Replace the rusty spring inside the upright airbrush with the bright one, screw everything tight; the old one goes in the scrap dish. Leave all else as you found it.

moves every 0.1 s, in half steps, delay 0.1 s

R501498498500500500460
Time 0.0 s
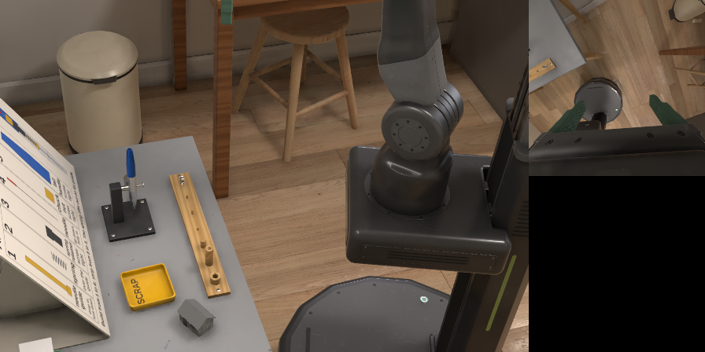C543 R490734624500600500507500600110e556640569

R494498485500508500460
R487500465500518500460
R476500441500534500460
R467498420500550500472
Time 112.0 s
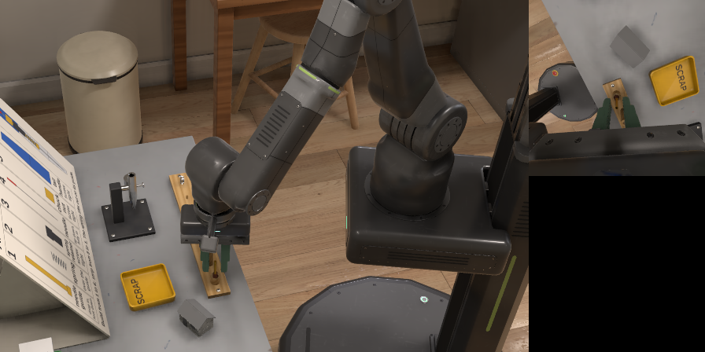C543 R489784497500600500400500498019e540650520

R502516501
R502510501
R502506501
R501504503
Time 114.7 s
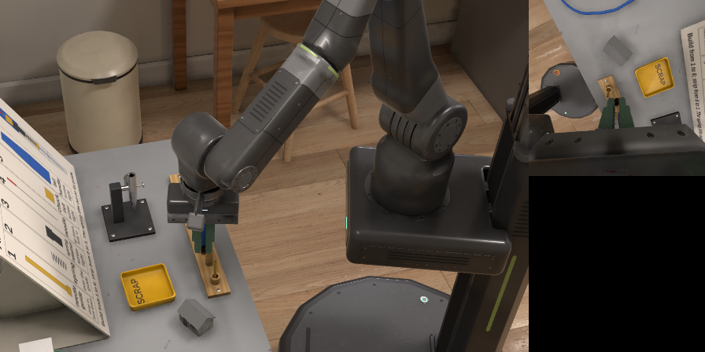C543 R483771496500600501400500498007e543647525

R422504489
R426512489499500502500
R437516490
R456520496
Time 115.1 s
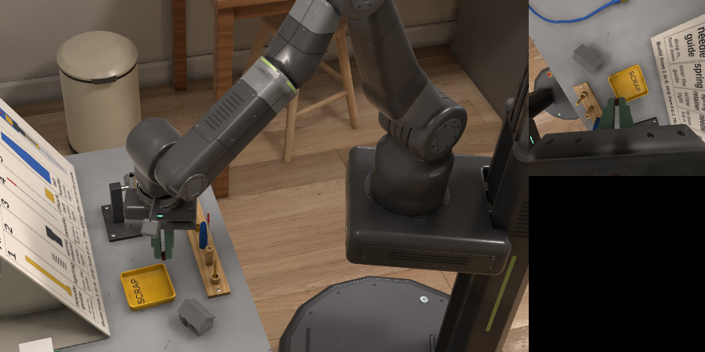C543 R466772493500600500400500498007e533653521

R473524499
R487532499
R497538501
R502534501
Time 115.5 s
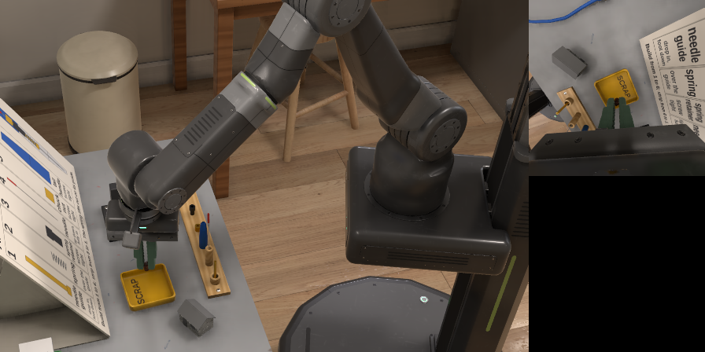C543 R461779492500600500400500498007e526658518

R504526502
R504512502
hold
R502498501
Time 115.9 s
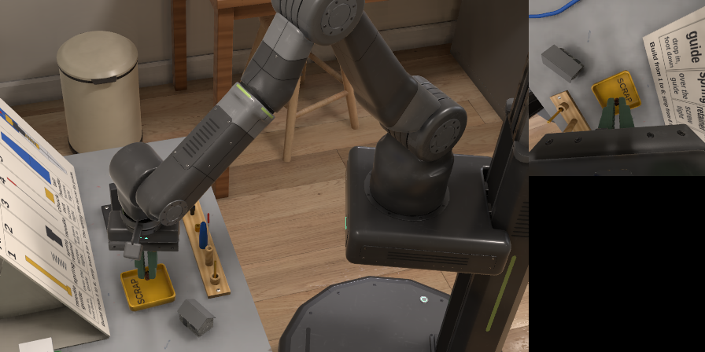C543 R461784492500600500400500498007e524661516

hold
R502500501
R502508501
R501516503
R501520503
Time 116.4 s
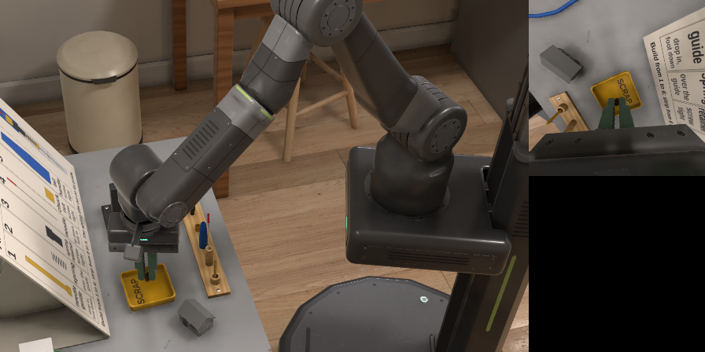C543 R461785492500600500400500498007e523661516

R504518502
R504514502
R502510501
R501506503
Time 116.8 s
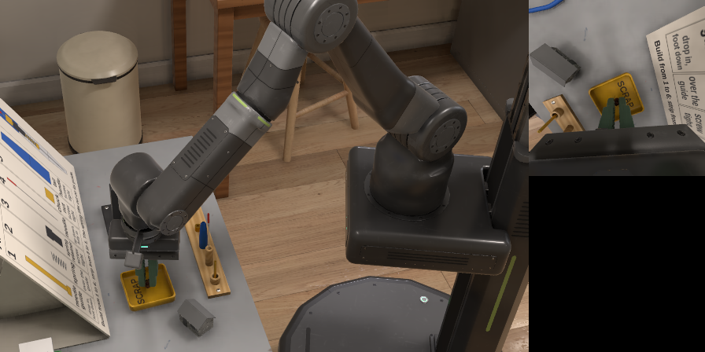C543 R461789492500600500400500498007e521663515

R501504503
hold
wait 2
R504498502500500500514
R504498502500500500513
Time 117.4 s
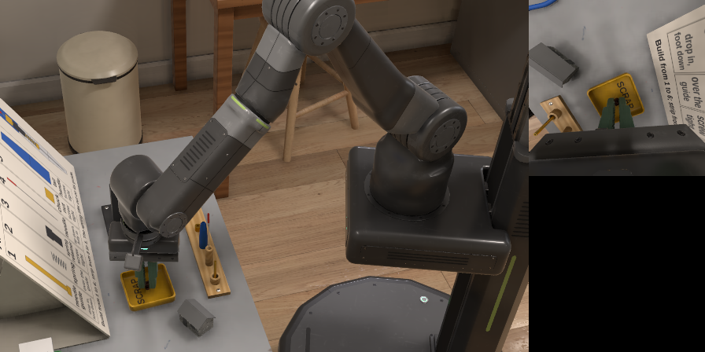C543 R461790492500600500400500498007e521664514

R502498501
hold
hold
hold
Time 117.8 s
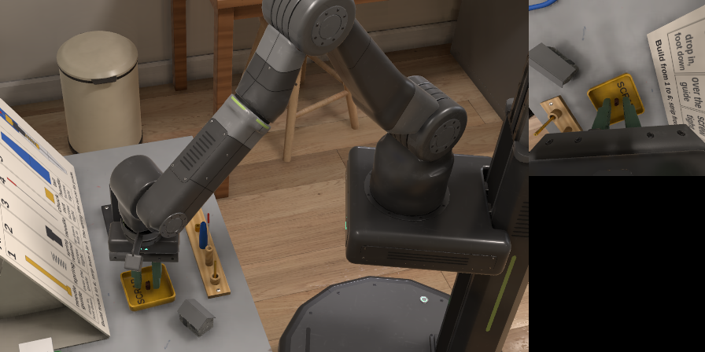C543 R461790492500600500400500498020e521664514

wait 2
R502484501500498500500
R503470504500494500500
R504460514499490502500
R507458529500486500500
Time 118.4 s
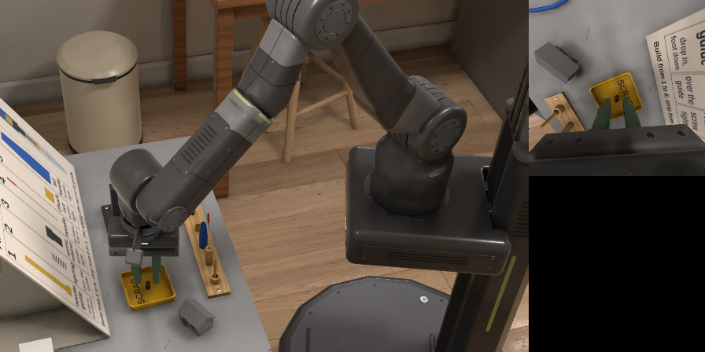C543 R461786493500600500400500495020e522662515

R510462556500480500500
R514470578500476500500
R518480592500472500500
R517488597500468500500
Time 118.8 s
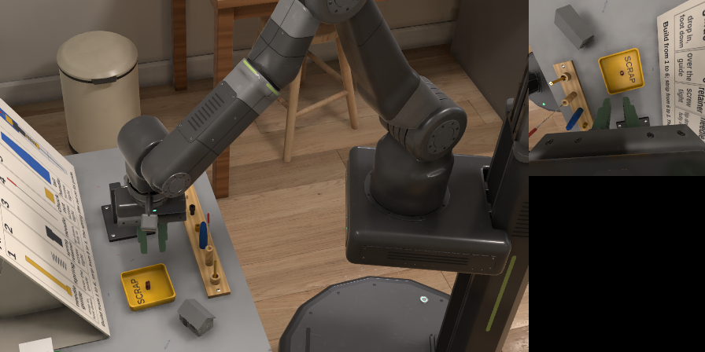C543 R463779506500600500402500479020e526656523

R517496601500466500500
R517502601500466500500
R519506602500466500500
R518508599500466500500
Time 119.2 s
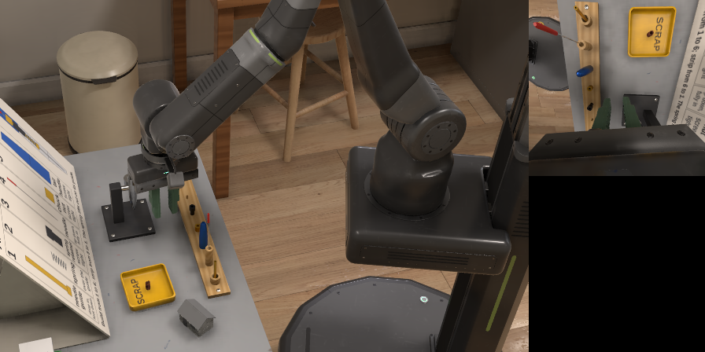C543 R466779527500600499410500456020e528652534

R517510597503468499500
R518514592503470499500
R515516581502476501500
R512516569500480500500
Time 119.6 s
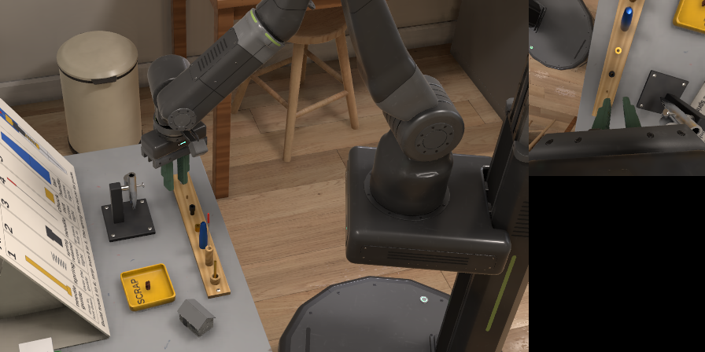C543 R470782547500600500423500436020e527650543

R509518550500484500500
R508520534502490501500
R506524517502492501500
R503526506500492500500
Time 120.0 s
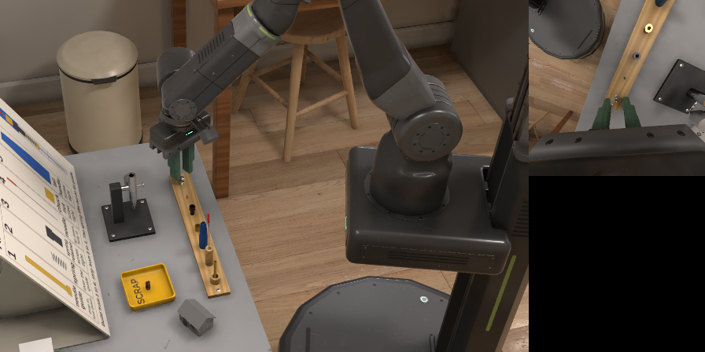C543 R471786557500600500430500429020e524652548

R500518500
hold
hold
R502498501
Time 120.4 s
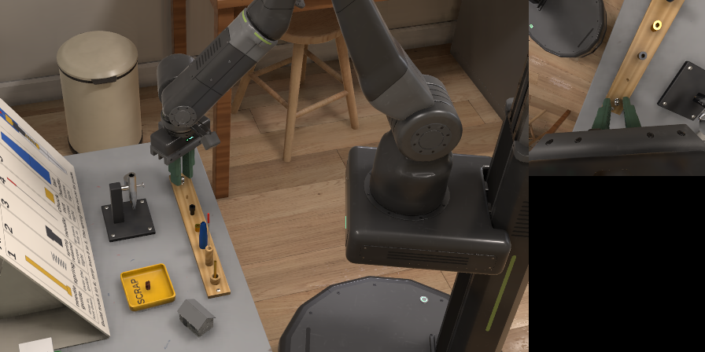C543 R471789557500600500432500427020e521653548

R502498501500500500480
hold
hold
hold
hold
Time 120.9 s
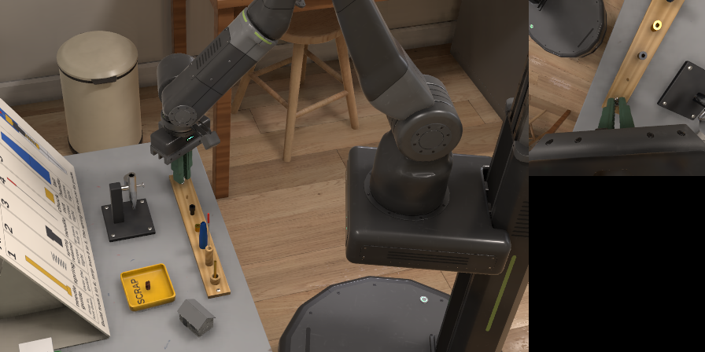C543 R471789557500600500432500427007e521653548

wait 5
R503500499
hold
hold
hold
R503490499
R503480499
R502472501
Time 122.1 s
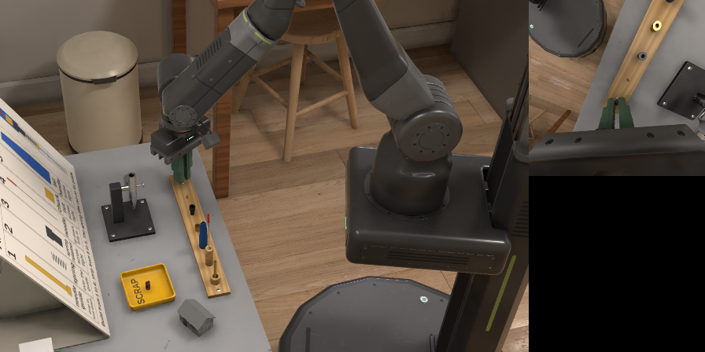C543 R471789557500600500432500427007e522653548

R504470500500502500500
R515466494500508500500
R533466486500516500500
R550464468500528500500
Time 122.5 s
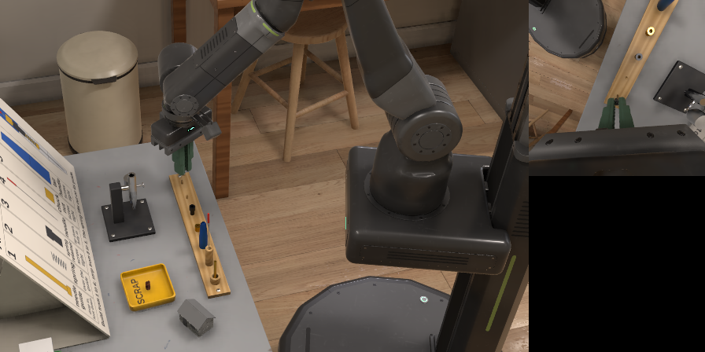C543 R472782557500600500430500428007e528650548

R562464450500540500500
R563466432500548500500
R560470421500554500500
R551474412498554499500
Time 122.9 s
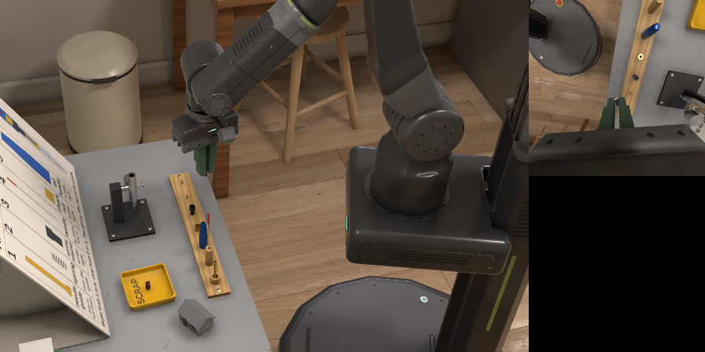C543 R484775547499600500413500450007e542644546

R542478404498554499500
R530482400498550499500
R522486398498540499500
R511490397498524499500
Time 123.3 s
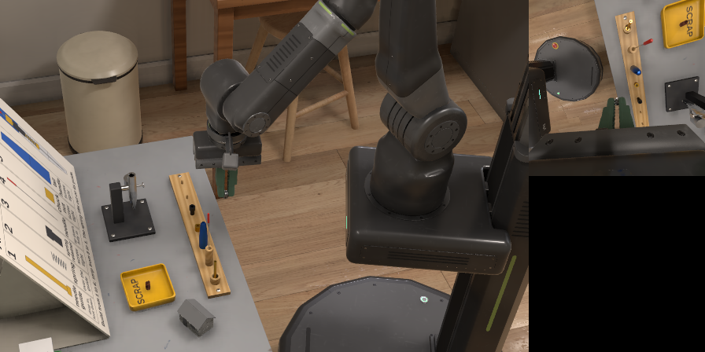C543 R493770527499600501401500487007e552641541

R499494399
R489498409
R481502423
R477506446
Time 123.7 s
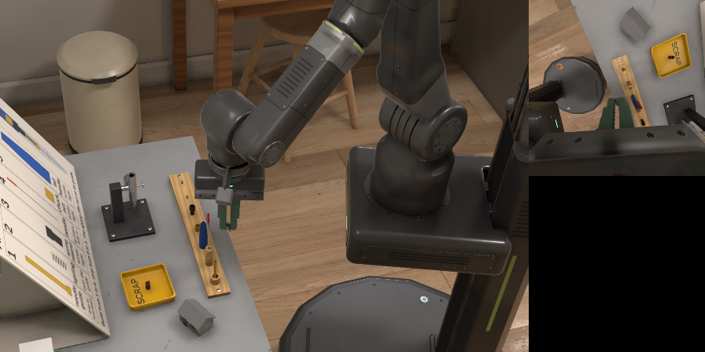C543 R494769506500600500400500498007e552643533

R476510464
R486516483
R496518495
R500512500
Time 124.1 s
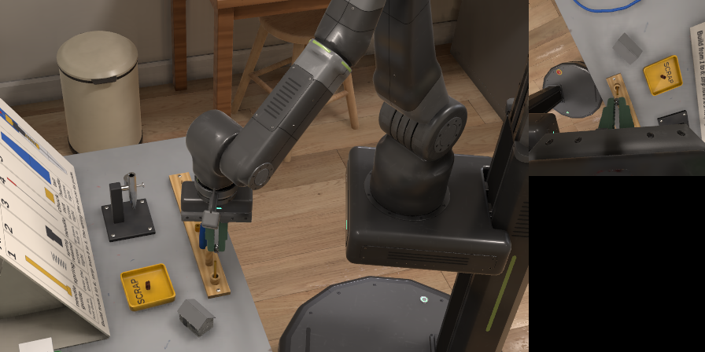C543 R490771497500600500400500498007e547646526

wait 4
R501498503
hold
hold
R501500503
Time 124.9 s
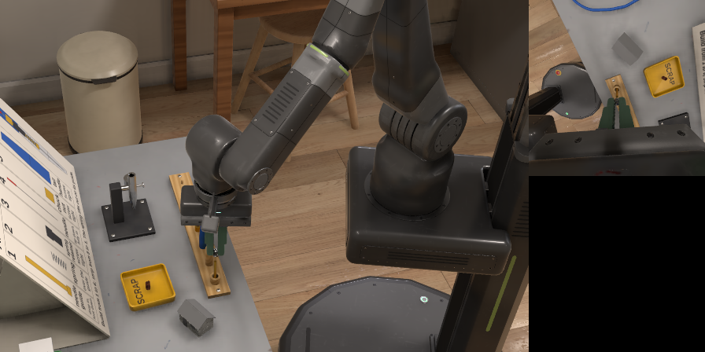C543 R489773497500600500400500498007e546646526

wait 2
R501506503
R501512503
R501512503
R502508501
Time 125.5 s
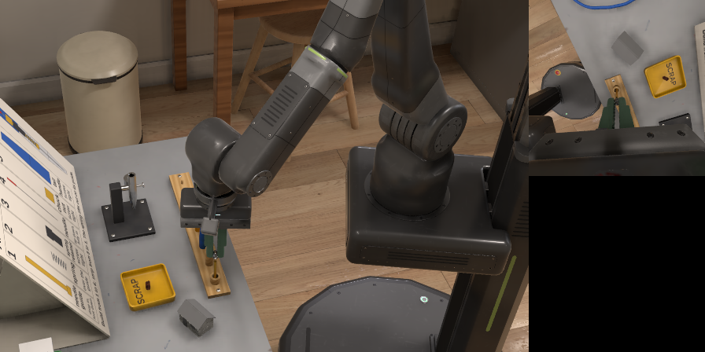C543 R489775497500600500400500498007e545647525

R502504501
R502502501
hold
R501500503
hold
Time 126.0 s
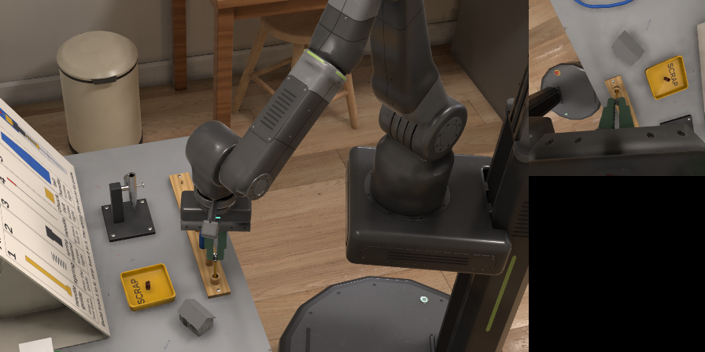C543 R489776497500600500400500498007e544647524

hold
R502502501
R502506501
hold
hold
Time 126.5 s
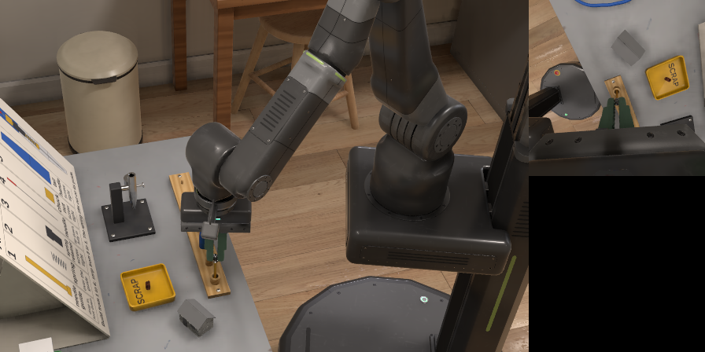C543 R489777497500600500400500498007e544647524

hold
R502512501
R502524501
R501530503
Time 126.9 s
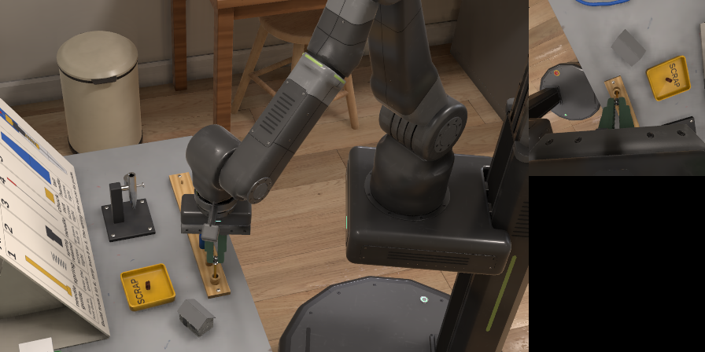C543 R490779497500600500400500498007e543648523

R499528502
R502528501
R502524501
R501516503
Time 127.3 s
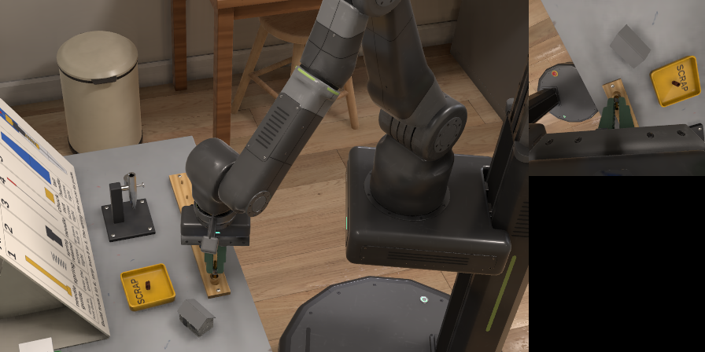C543 R489785497500600500400500498007e539651520

R501512503
R502508501
R502504501
hold
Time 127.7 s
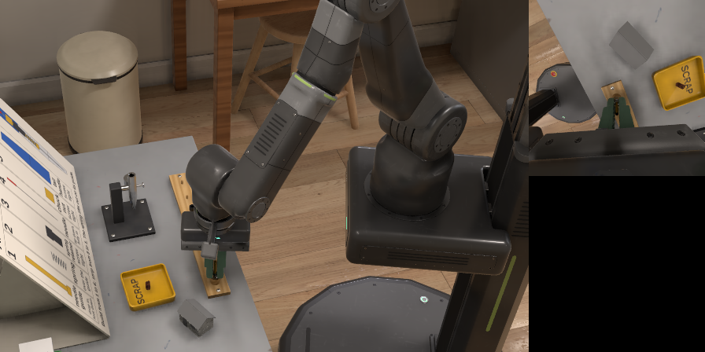C543 R489788497500600500400500498007e537652518

hold
R501500503500500500514
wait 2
R502498501
hold
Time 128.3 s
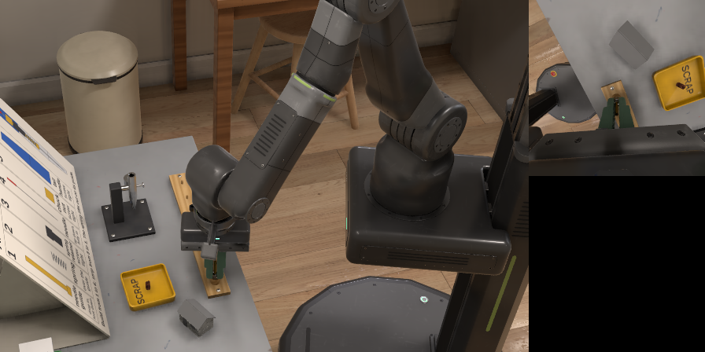C543 R489788497500600500400500498007e537652518

hold
hold
hold
R502488501
R502476501
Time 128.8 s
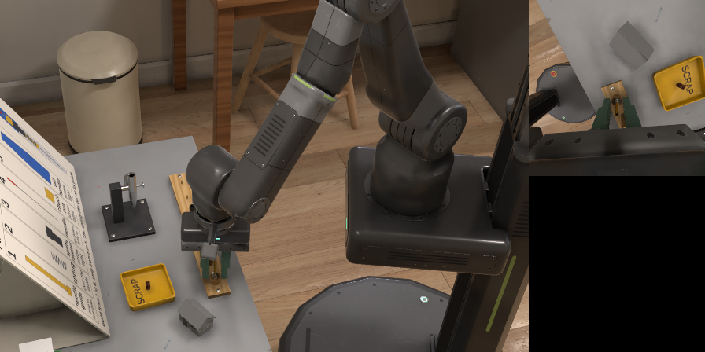C543 R489788497500600500400500498021e537652518

R502476501
R501482503
R501488503
R502490501
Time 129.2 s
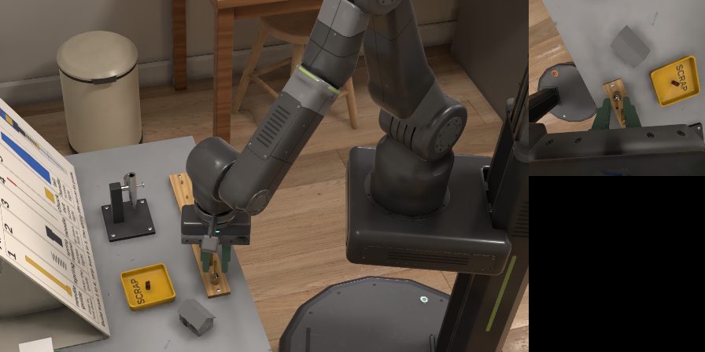C543 R489783497500600500400500498021e540650520

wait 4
R501498503500500500479
hold
hold
R499500502
